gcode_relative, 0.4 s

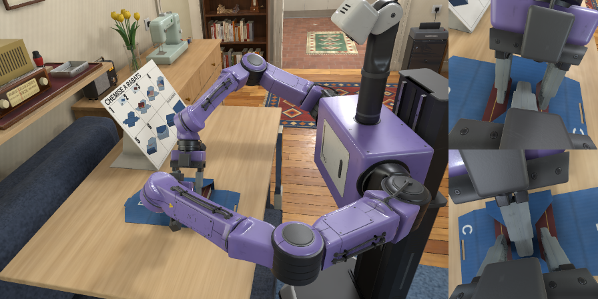R 558 4 56, 12 53 -84, 97 -24 0, 56. L 561 4 67, -19 -77 -61, -97 24 0, 0. Base. Camera 457 771 685, -2 -84 -54, -100 7 -7

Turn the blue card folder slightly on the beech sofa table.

T1 G91 G1 X-0.7 Y-3.1 Z-3.8 A-8.3 B1.9 C-0.1 S56.4
T2 G91 G1 X6.6 Y32.2 Z21.1 A0.0 B0.0 C0.0 S4.2
